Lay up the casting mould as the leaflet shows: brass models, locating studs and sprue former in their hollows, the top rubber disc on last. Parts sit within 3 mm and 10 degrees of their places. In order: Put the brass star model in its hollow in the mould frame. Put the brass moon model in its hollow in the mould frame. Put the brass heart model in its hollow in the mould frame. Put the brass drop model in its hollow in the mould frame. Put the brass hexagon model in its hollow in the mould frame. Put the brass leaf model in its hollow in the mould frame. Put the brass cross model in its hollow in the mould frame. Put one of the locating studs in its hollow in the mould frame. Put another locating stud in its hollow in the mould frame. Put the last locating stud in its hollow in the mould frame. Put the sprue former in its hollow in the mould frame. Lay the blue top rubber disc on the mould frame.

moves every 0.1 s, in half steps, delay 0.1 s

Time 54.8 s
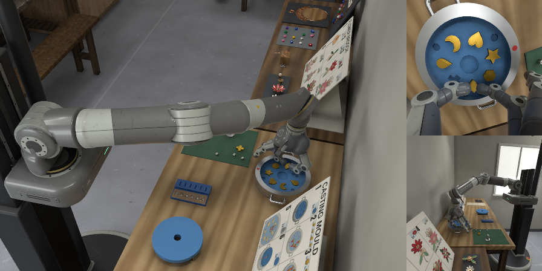C543 R568774499498600502424497565009t500481658i530610667m500514660r470613667e490677446

Rt500499500m500501500r500501500
Rt500497500m500502500r500499501
Rm500503500
hold
Rt500498500
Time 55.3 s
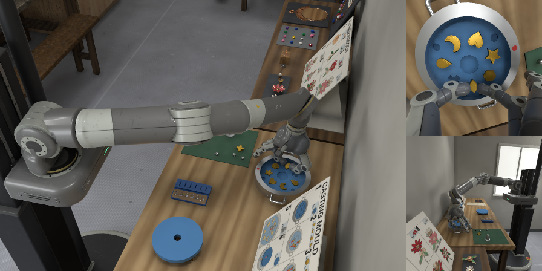C543 R568774499498600502424497565013t500480657i530610667m500516660r470613666e490677446

Rm500502500
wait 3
R499484501t500501500m500502501
R491470506500498500500t500497500i500502499m500507501r500501499
R469466519500490500500t500496500i500508495m500507500r500506495
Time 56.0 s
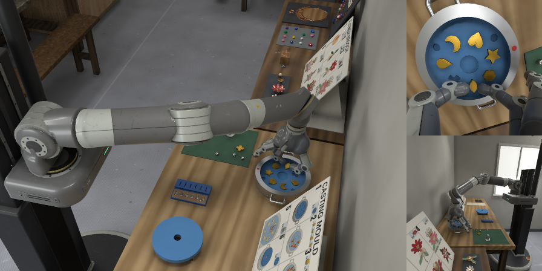C543 R568773499497600502424497565016t500478657i530610667m500517660r470613667e490677446

R444474537500484500500i500510493r500509493
R418482557500476500500i500510493m500502500r500509492
R400490569500470503500i500507494r500506494e489462491
R393498573500470503500t500499501i500505496r500504496e493474498
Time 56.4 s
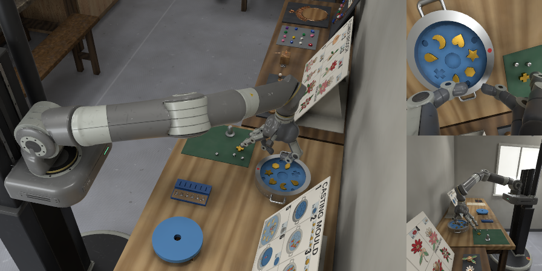C543 R557768507498600502417497556025t500475657i530620661m500524660r470620661e488667443

R397508572500470500500e496480507
R413516559500474500500
R434520544500480503500
R463526525
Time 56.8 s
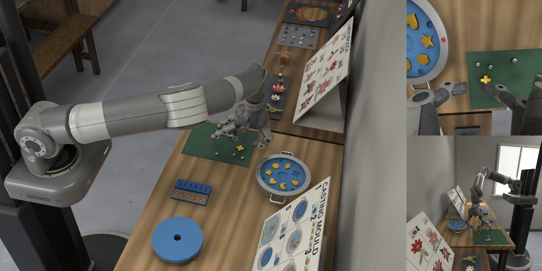C543 R535769522498600501407498536027t500474658i530625657m500524660r470624657e487662444

R484528510501496501500
R496518501
hold
hold
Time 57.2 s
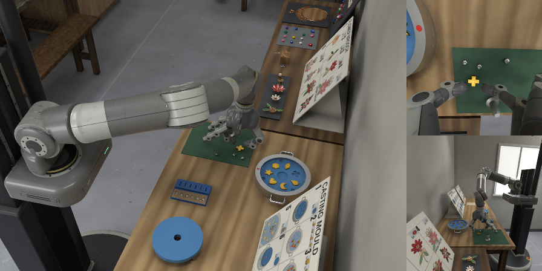C543 R530774525497600501405497531027t500474658i530625657m500524660r470624657e487664446

R500512500
R500524500500498500500
R500524500
R500518500
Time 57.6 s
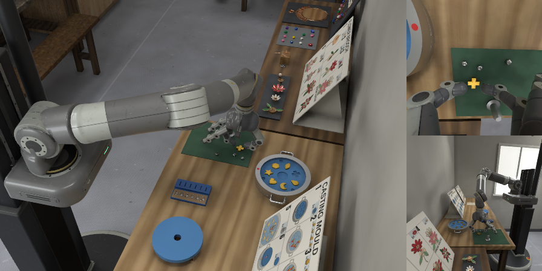C543 R530777525497600501405497530027t500474658i530625657m500524660r470624657e488665446

Re503512497
hold
R500500500
Rt500505500m500496500
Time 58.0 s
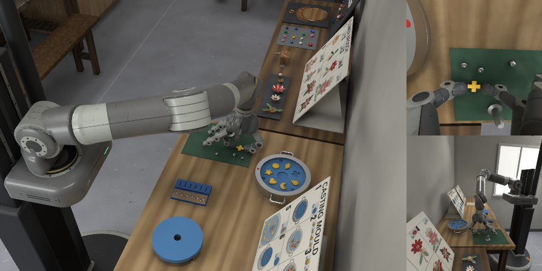C543 R530779525497600501405497530027t500474658i530625657m500524660r470624657e488668446

Rm500495500
Rt500505500m500495500
Rt500501500m500495500
Rt500500499m500497499r500499501
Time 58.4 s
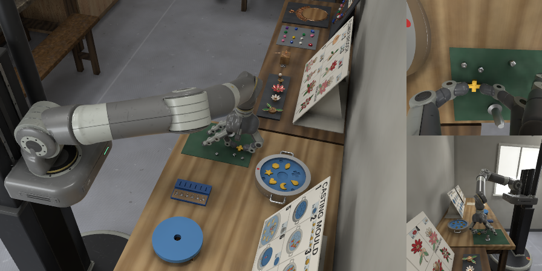C543 R530779525497600501405497530020t500477658i530625657m500521661r470624657e488668446

Ri500496503m500497498r500496504
Ri500495505r500495505
Rt500503499i500494505m500497499r500493506
Ri500493506m500497499r500493505
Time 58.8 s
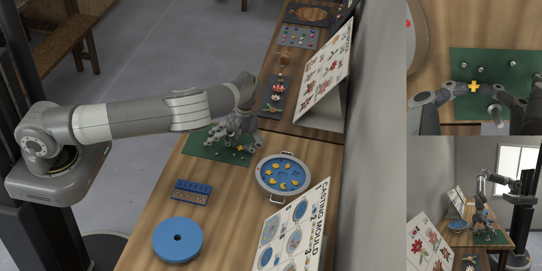C543 R530779525497600501405497530019t500477658i530621660m500519660r470621660e488668446

Rr500497503
Rt500502499i500496503r500496503
R500498500i500500499r500495503
R500486500r500497502
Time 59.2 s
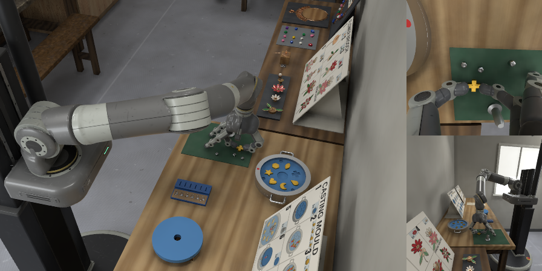C543 R530779525497600501405497530019t500477658i530614666m500519660r470615665e488668446

R501472499500496500500r500497502
R513462488500482500500
R527460476500464500500
R543466467500446500500
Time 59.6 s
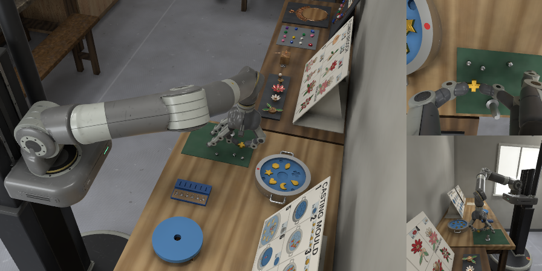C543 R532773523497600501402497521019t500477658i530611668m500520660r470611667e488665445

R553474460499434501500e503532475
R556480457499428501500e505542473
R557486456500426500500
R557488456500426500500
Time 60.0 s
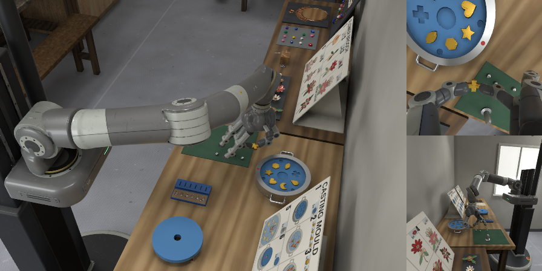C543 R543767515496600499405496470019t500477658i530611668m500520660r470611668e488671440

R556492457500428500500
R556494457501428499500
R556496454500428497500e503540489
R556498454500428497500e504540496
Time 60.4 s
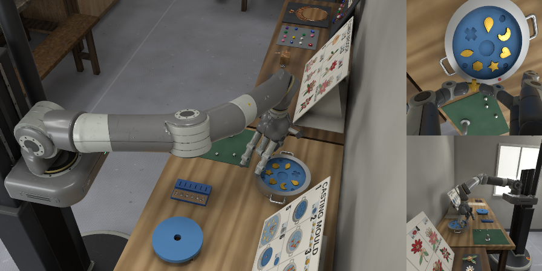C543 R556765505497600498436496423019t500477658i530611668m500519660r470611668e489678437

R557502456500426500500e501540501
R556504457500426500500
R553506457500430497500
R546510464500440497500
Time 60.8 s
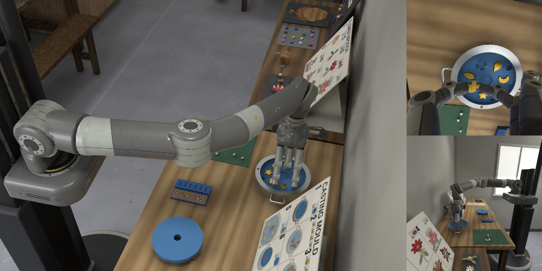C543 R568766495498600497487497401019t500477658i530611668m500519660r470611668e490687438

R536512474500454497500
R520520486500472497500
R509522494
R503514500499498499500
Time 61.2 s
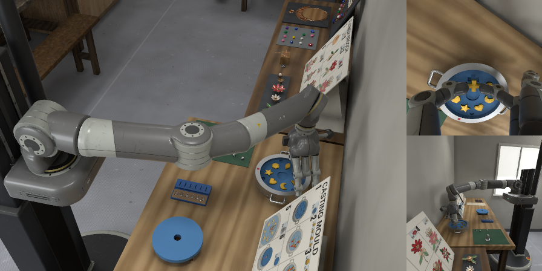C543 R575769490500600497517497401019t500477658i530611668m500520660r470611668e490692441

hold
R500500500
hold
hold
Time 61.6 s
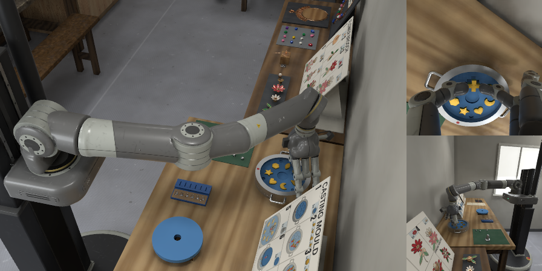C543 R575771490500600496517496402019t500477658i530611668m500520660r470611668e491693441

R500506503
R500514503
R501516501
R500512500
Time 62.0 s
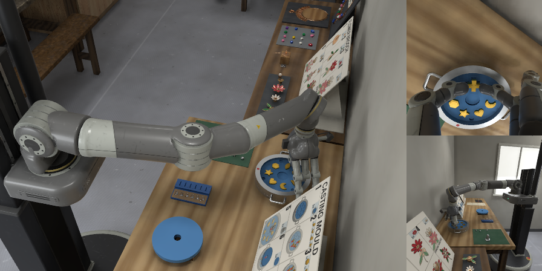C543 R575773490500600496517496402019t500477658i530611668m500520660r470611668e491694442

R500508500
R500504500
R500502500
hold
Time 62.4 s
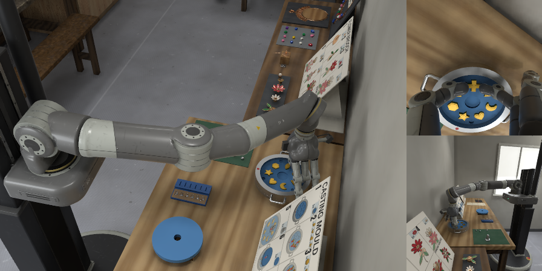C543 R575774490500600496517496402019t500477658i530611668m500520660r470611668e491695442

hold
Rt500501499i500503498m500498499
Rt500501500i500501500m500499500
Rt500498500m500502500
Rt500497500m500503500
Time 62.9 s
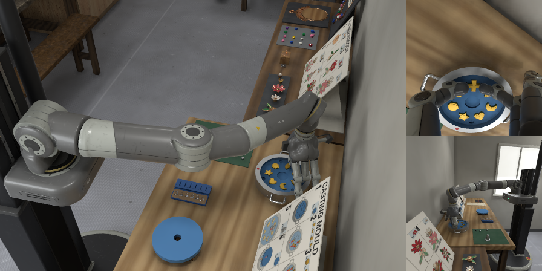C543 R575774490500600497517497402019t500477658i530611668m500520660r470611668e491695442

Ri500498501
Ri500497502
Rt500497500i500497502
hold
Rt500497501i500499501
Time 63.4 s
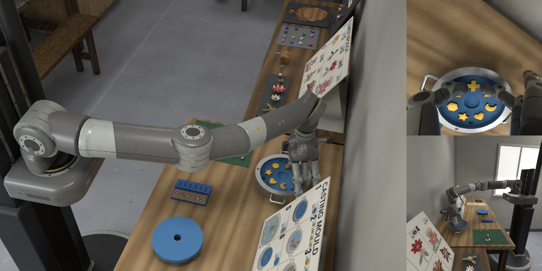C543 R575774489500600497517497402024t500475657i530608670m500522660r470611668e490695442

Rt500497501
hold
Rt500496502i500502499
Ri500503498
R499494504500502500500
R497480506e500496497
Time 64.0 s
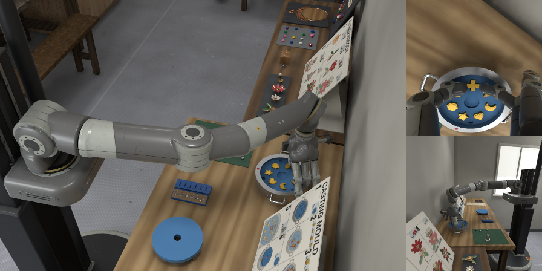C543 R575774489500600497517497401025t500474658i530610669m500522660r470611668e490695441

R483470511500510500500t500506500i500514488m500495500r500514489
R457470522500524500500
R432474533500536500500t500507499m500495500
R407484545501546501500t500505499i500508493
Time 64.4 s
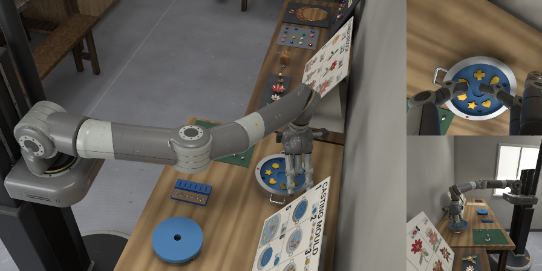C543 R569768494501600497504497400018t500477658i530618663m500519660r470622659e490691437

R394492552501554501500m500498500e488462459
R392498555504556501500t500499499m500498499r500499500
R392504555504556501500t500500499i500501499m500496498r500495504
R392508555503556503500i500504497m500499499r500501500e493456496
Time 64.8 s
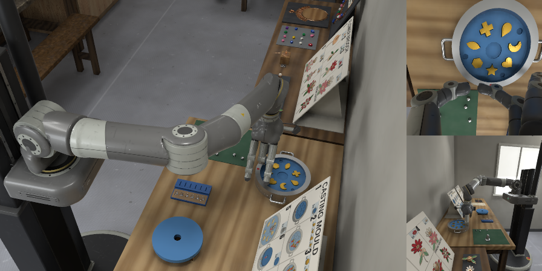C543 R546767505501600499464499407013t500480658i530621660m500516660r470623658e488682428

R401512551503550503500t500502500i500501499m500498499r500498502e497468506
R420518541501540501500i500505496m500502501r500503498e500478511
R446522527501528501500e501490510
R471526514501514501500e503506506
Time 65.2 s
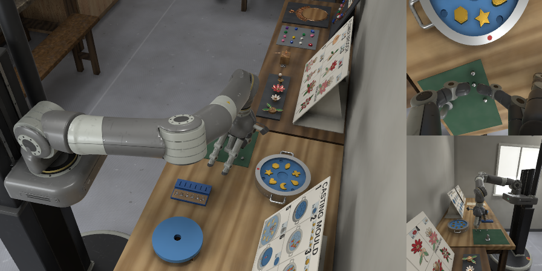C543 R527770515501600500435500424011t500481657i530624658m500515659r470624658e486674428

R491522503
hold
Ri500502498
hold
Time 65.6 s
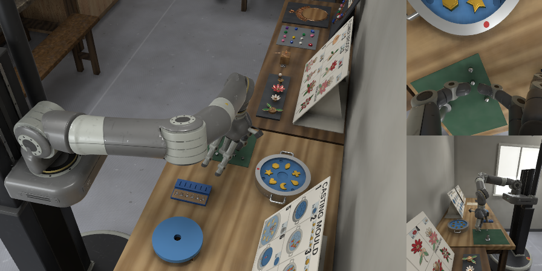C543 R525774516500600500432500427012t500481657i530623658m500516660r470625657e487675429

R500500500
R500506503
R497518506
R497524506
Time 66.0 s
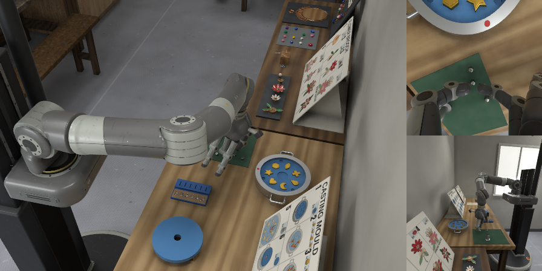C543 R525775516500600500432500427012t500481657i530623659m500516660r470625657e487676429

R500520503
R500514500
hold
hold
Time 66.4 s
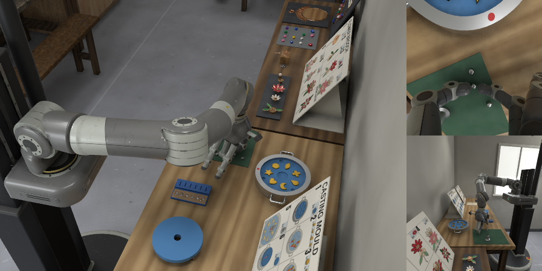C543 R524779517500600500432500427012t500481657i530623659m500516660r470625657e488678430

Rt500504500i500502498m500496500
Rm500495500
Rt500504500
Rt500504500m500495500
Rt500499500m500499500
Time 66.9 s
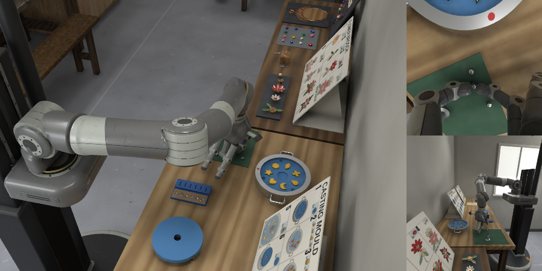C543 R524779517500600500432500427005t500484657i530622660m500512660r470625657e488678430

Rt500500499i500501499m500497498r500498501
Ri500498501m500496497r500495504
Rt500502499i500496503m500496498r500494505
Ri500497503r500492506
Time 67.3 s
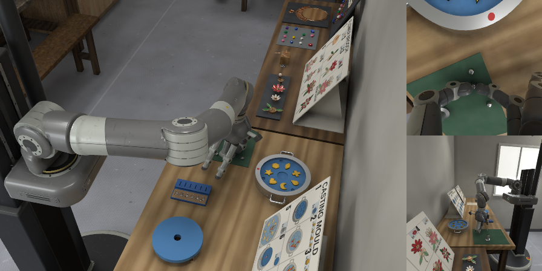C543 R524779517500600500432500427004t500484658i530620661m500512660r470622659e488678430

Rt500503499i500499500r500492506
Ri500501499r500492506
R500498500i500499500r500493505
R500486500i500495503
